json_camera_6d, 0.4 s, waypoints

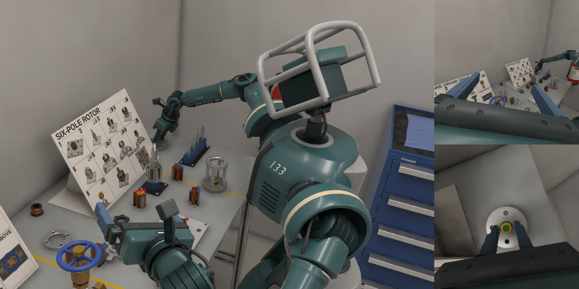R -237 -23 1867, -40 69 60, 46 -41 79, 34. L -144 115 796, -49 -41 77, 82 8 56, 110. Base. Camera 948, 9 -87 -49
{"right": {"position": [-0.237, -0.023, 1.867], "rotation": [-0.793, -0.590, 0.151, 0.458, -0.414, 0.787], "gripper": 0.034}, "left": {"position": [-0.144, 0.115, 0.796], "rotation": [0.291, -0.911, -0.293, 0.822, 0.081, 0.564], "gripper": 0.110}, "base": [0.000, 0.000, 0.000]}

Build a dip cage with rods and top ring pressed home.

{"right": {"position": [-0.235, -0.033, 1.861], "rotation": [-0.789, -0.593, 0.158, 0.465, -0.411, 0.784], "gripper": 0.034}, "left": {"position": [-0.144, 0.115, 0.796], "rotation": [0.291, -0.911, -0.293, 0.822, 0.082, 0.564], "gripper": 0.110}, "base": [0.000, 0.000, 0.000]}
